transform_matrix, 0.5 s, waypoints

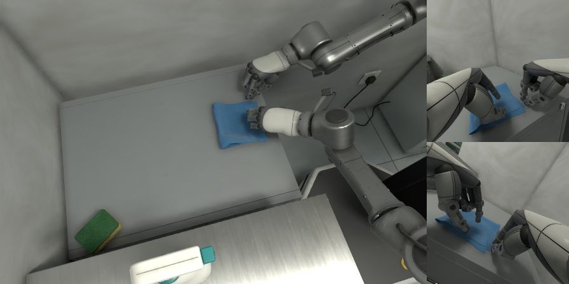R 424 -417 734, 40 15 -90, 91 0 41, 0, tips 17 42 134, 18 55 135, 6 47 74, -11 44 65. L 430 -338 752, 19 -56 -81, -93 16 -33, 12, tips 15 -30 134, 16 -70 135, 7 -47 80, -11 -43 71. Camera 666 41 1504, -11 -40 -91, -97 26 1
right matrix: -0.062 0.913 0.404 0.424 0.989 0.001 0.150 -0.417 0.137 0.408 -0.902 0.734; gripper: 0.000; thumb: 0.017 0.042 0.134; index: 0.018 0.055 0.135; middle: 0.006 0.047 0.074; ring: -0.011 0.044 0.065
left matrix: -0.310 -0.932 0.189 0.430 -0.813 0.156 -0.562 -0.338 0.494 -0.328 -0.806 0.752; gripper: 0.012; thumb: 0.015 -0.030 0.134; index: 0.016 -0.070 0.135; middle: 0.007 -0.047 0.080; ring: -0.011 -0.043 0.071

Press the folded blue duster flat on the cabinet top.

right matrix: -0.062 0.913 0.403 0.425 0.989 0.001 0.150 -0.416 0.136 0.408 -0.903 0.732; thumb: 0.018 0.045 0.133; index: 0.019 0.051 0.135
left matrix: -0.339 -0.924 0.179 0.428 -0.780 0.170 -0.602 -0.342 0.526 -0.343 -0.778 0.739; ring: -0.011 -0.044 0.071
